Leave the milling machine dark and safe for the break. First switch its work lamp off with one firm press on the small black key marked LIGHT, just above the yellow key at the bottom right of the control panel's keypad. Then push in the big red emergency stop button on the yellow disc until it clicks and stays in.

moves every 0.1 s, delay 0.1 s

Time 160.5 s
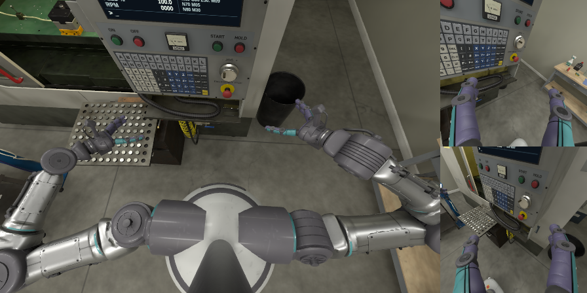C568 R541590307447543573577489562083t500450596i508549597m492549597e608593249 L440611310568531566573484433083t500550596i508451597m492451597e401604227

hold
Lt500495502i500503501m500503501
Lt500475507i500513505m500513505
Lt500453505i500528507m500528507
Lt500437493i500536505m500536505
Lt500445484i500533502m500533502
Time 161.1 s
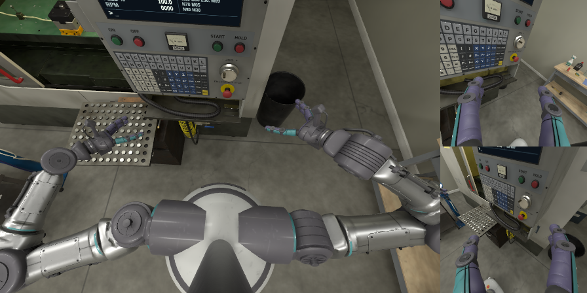C568 R541590307447543573577489562083t500450596i508549597m492549597e608593249 L440611310568531566573484433058t500530603i508461601m492461601e401604227

hold
Lt500487492i500506500m500506500
Lt500495497i500507498m500507498
Lt500498498i500510493m500510493
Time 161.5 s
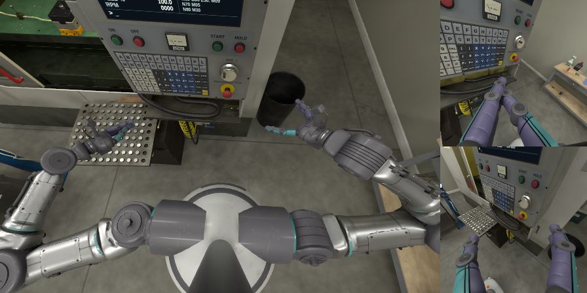C568 R541590307447543573577489562083t500450596i508549597m492549597e608593249 L440611310568531566573484433000t500486595i508484604m492484604e401604227

Lt500505500i500511482m500511482
Lt500511501i500506471m500506471
Lt500512501i500502473m500502473
Li500499484m500499484
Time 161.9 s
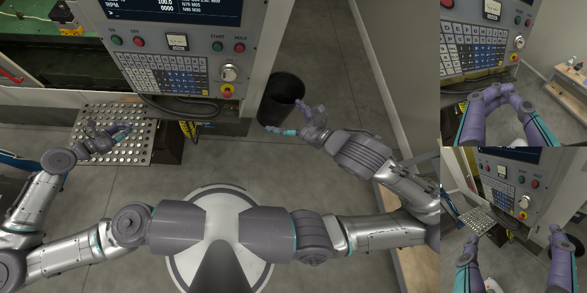C568 R541590307447543573577489562083t500450596i508549597m492549597e608593249 L440611310568531566573484433000t500486591i508494586m492494586e401604227

Lt500513506i500502489m500502489
Lt500507503i500499496m500499496
Lt500503501
L501504505501499500500
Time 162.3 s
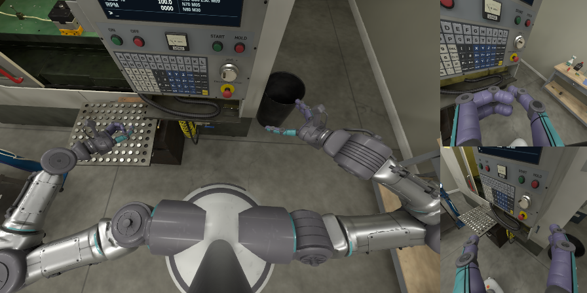C568 R541590307447543573577489562083t500450596i508549597m492549597e608593249 L440611310568531566573484433000t500499596i508494572m492494572e401604227

L502511513503498500500
L505518522505497501500
L508524530507495501500
L513529536508494500500
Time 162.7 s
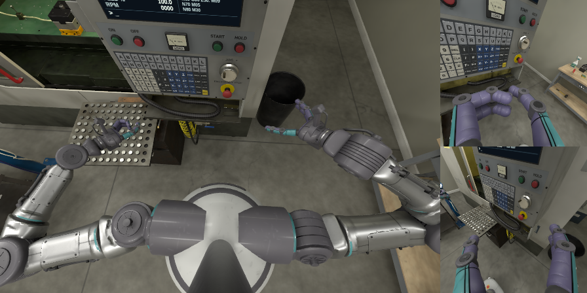C568 R541590307447543573577489562083t500450596i508549597m492549597e608593249 L441617317565528570575488435000t500500596i508493572m492493572e400605232

L517531538507493501500
L522531539506493501500
L526531538506493500500
L530528536505493501500
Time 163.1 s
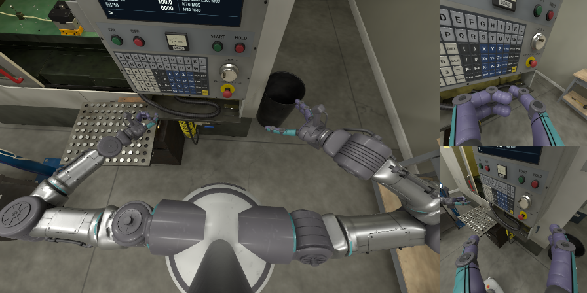C568 R541590307447543573577489562083t500450596i508549597m492549597e608593249 L448628332559522578581494441000t500500596i508493572m492493572e398607250

L533526535504493501500
L536524534503492501500
L540521532502492501500
L542518532500493501500
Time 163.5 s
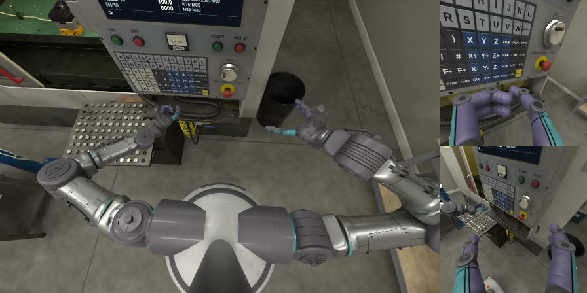C568 R541590307447543573577489562083t500450596i508549597m492549597e608593249 L464641349549517586587499451000t500500596i508493572m492493572e404613274

L542515533499493501500
L538511532499493501500
L532507531499494501500
L522504528498496501500e533497523
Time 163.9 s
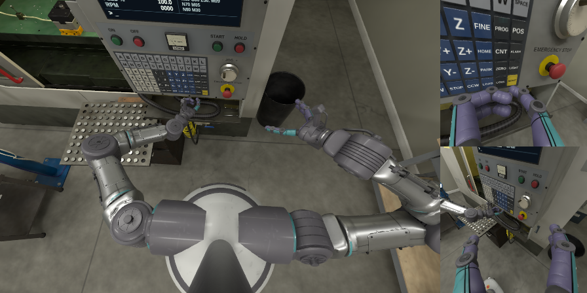C568 R541590307447543573577489562083t500450596i508549597m492549597e608593249 L481647364540519590592500460000t500500596i508493572m492493572e420617294

L511501522498497501500
L504499514
L501500505500499500500
hold
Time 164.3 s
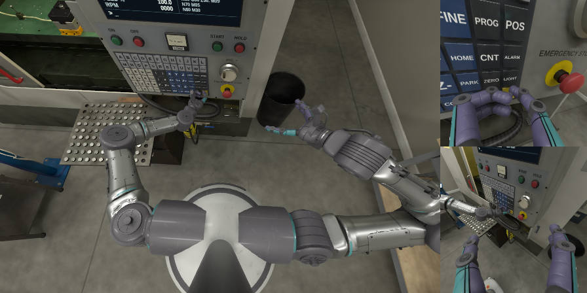C568 R541590307447543573577489562083t500450596i508549597m492549597e608593249 L485648372536521591593500463000t500500596i508493572m492493572e430616301

hold
L500499501
L501499505
L502499509
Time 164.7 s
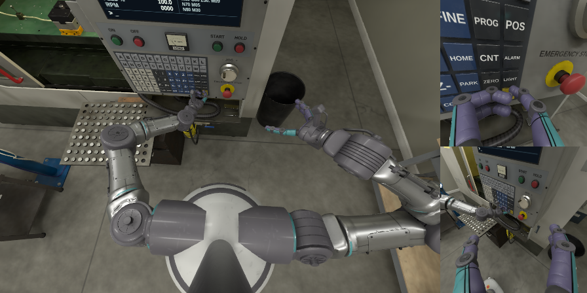C568 R541590307447543573577489562083t500450596i508549597m492549597e608593249 L486648373536521591593500464000t500500596i508493572m492493572e431616301

L501499509
L501499508
L500500506
L500500505
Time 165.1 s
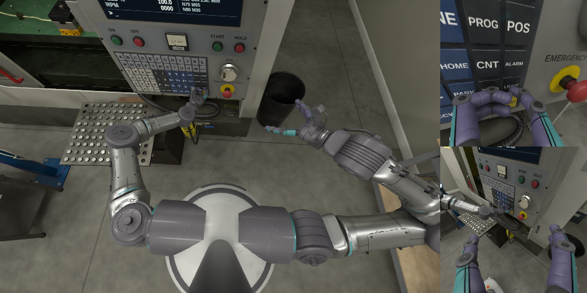C568 R541590307447543573577489562083t500450596i508549597m492549597e608593249 L486648376536521591593500463000t500499596i508493572m492493572e434617302

hold
hold
hold
R500500502
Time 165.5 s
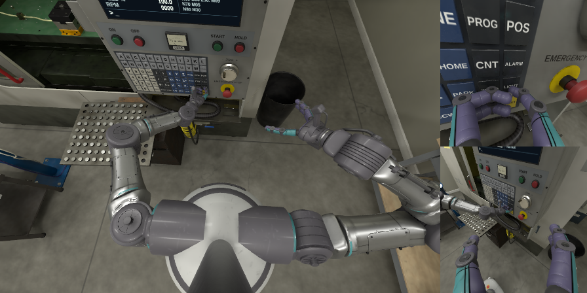C568 R541590307447542573577489562083t500450596i508549597m492549597e608593250 L486648377536521591593500463000t500499595i508493572m492493572e434617303

L499499503t500501502
L500500496499500500500
L503500487498500501500
L511500477498500501500
L519500471498500501500
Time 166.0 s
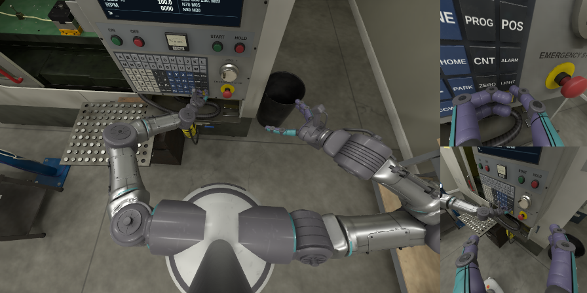C568 R541590307447543573577489562083t500450596i508549597m492549597e608593248 L488648372536523591593500464000t500500597i508493572m492493572e433616301

L527500473497500501500t500500499
L533501479497500501500
L535502487497500501500
L533502494497500501500
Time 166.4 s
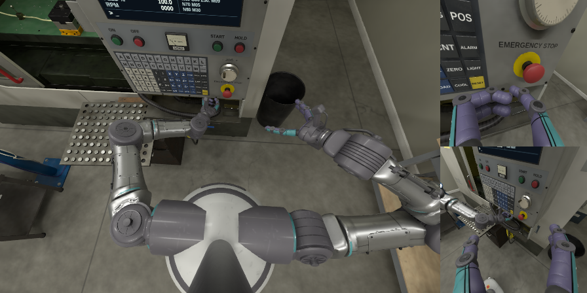C568 R541590307447543573577489562083t500450596i508549597m492549597e608593249 L500648362535527590593500463000t500500596i508493572m492493572e436614304

L525500500
L515500505499500501500
L507500504
hold
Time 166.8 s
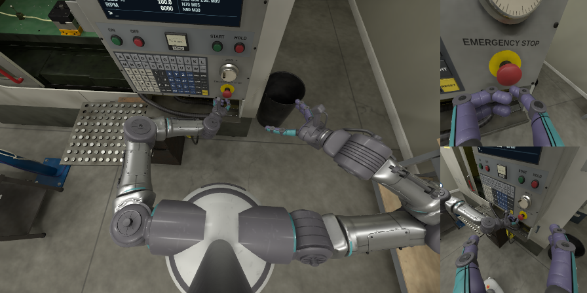C568 R541590307447543573577489562083t500450596i508549597m492549597e608593249 L509649363535529589593500464000t500500596i508493572m492493572e446614307

hold
hold
L500499505
L500499509
L501500510
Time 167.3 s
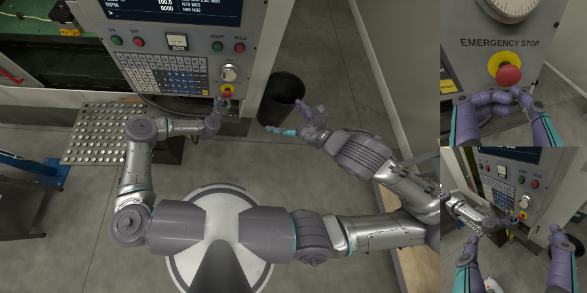C568 R541590307447543573577489562083t500450596i508549597m492549597e608593249 L509649364535529589593500464000t500500596i508493572m492493572e447614307

L500500509
L499500509t500500501
L500500512
hold
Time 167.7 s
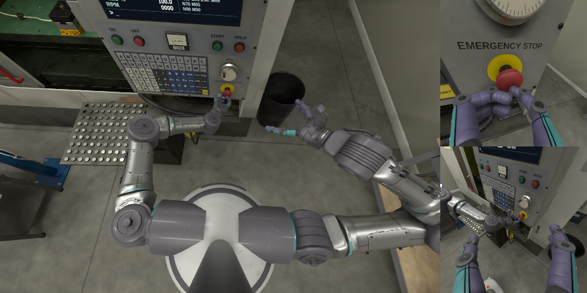C567 R541590308447542573577489562083t500450596i508549597m492549597e608593250 L510649367535529589593500463000t500500595i508493572m492493572e448614308

hold
hold
L498500497498499500500
L497500487497499500500t500501502
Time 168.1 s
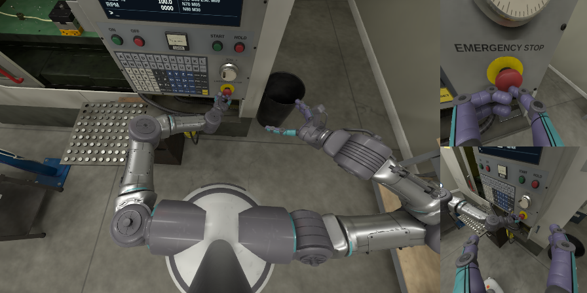C568 R541590307447542573577489562083t500450596i508549597m492549597e608593250 L510649368535529589593500463000t500499595i508493572m492493572e449614308

L496500474495500500500
L494499463494500500500t500501500e483496497
L492499456493500500500t500500499e482496496
L490499455492500501500e481497495
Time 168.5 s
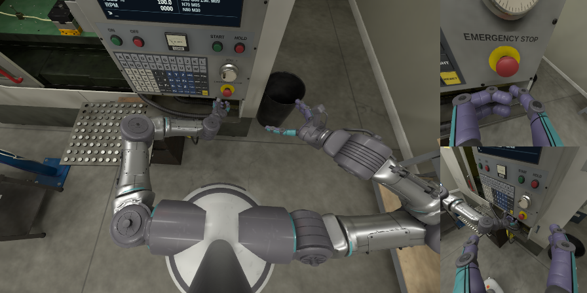C568 R541590307447543573577489562083t500450596i508549597m492549597e608593249 L508649357534535587593498464000t500500597i508493572m492493572e444612306

L489499459492500501500e483496495
L489500464493500500500
L491499472495500500500
L493499480497500500500
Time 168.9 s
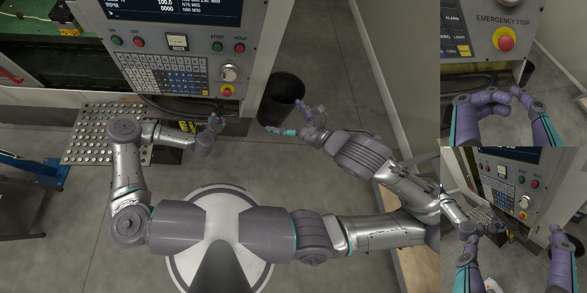C568 R541591307447543573577489562083t500450596i508549597m492549597e608593249 L504649339534545582593494464000t500500596i508493572m492493572e437611304

L496499489
L499500497499500500500
hold
hold
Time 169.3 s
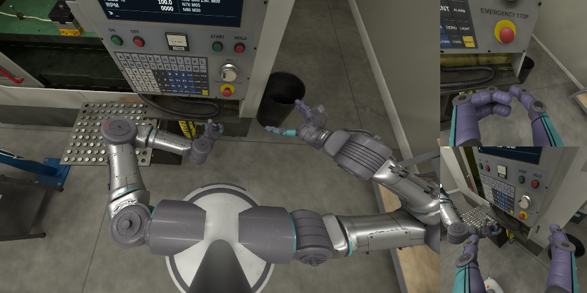C568 R541591307447543573577489562083t500450596i508549597m492549597e608593249 L502649334534547581593493465000t500500596i508493572m492493572e435610304

hold
Lt500507503i500498507m500498507
Lt500523505i500487520m500487520
Lt500539503i500469525m500469525
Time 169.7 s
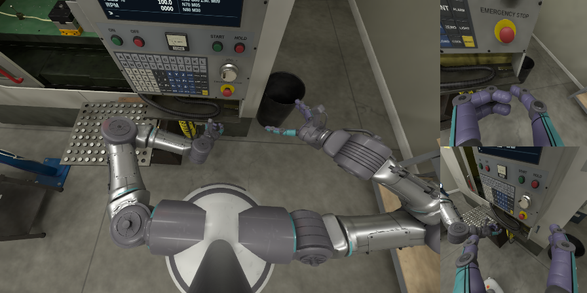C568 R541591307447543573577489562083t500450596i508549597m492549597e608593249 L502649334534548581593493465000t500503597i508492576m492492576e435610303

Lt500541498i500462518m500462518
Lt500531495i500472507m500472507
hold
Li500494498m500494498
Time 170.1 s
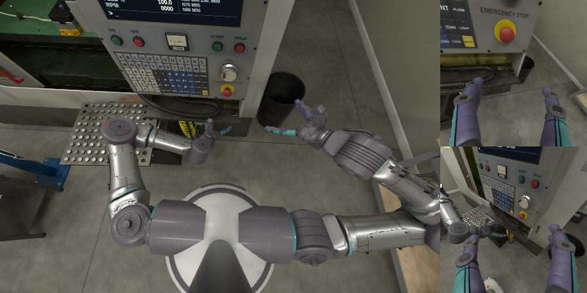C568 R541591307447543573577489562083t500450596i508549597m492549597e608593249 L502649334534548581593493465080t500546598i508455598m492455598e435610303

hold
Li500497499m500497499
hold
hold
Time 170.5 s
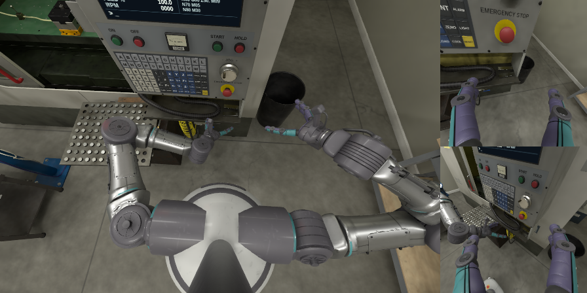C568 R541591307447543573577489562083t500450596i508549597m492549597e608593249 L502649334534548581593493465083t500550596i508451597m492451597e435610303

hold
hold
hold
hold
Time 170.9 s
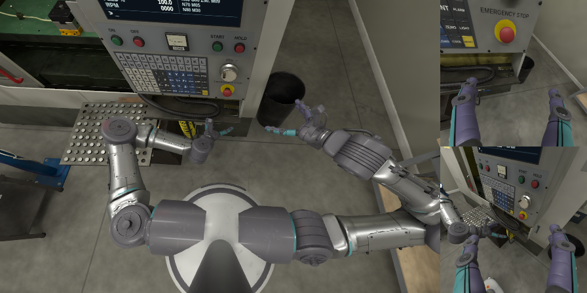C568 R541591307447543573577489562083t500450596i508549597m492549597e608593249 L502649334534548581593493465083t500550596i508450597m492450597e435610303

hold
hold
hold
hold
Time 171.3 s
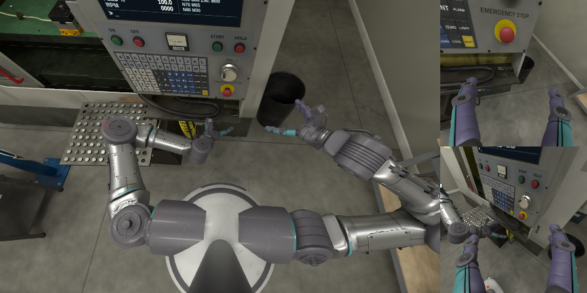C568 R541591307447543573577489562083t500450596i508549597m492549597e608593249 L502649334534548581593493465083t500550596i508450597m492450597e435610303

done
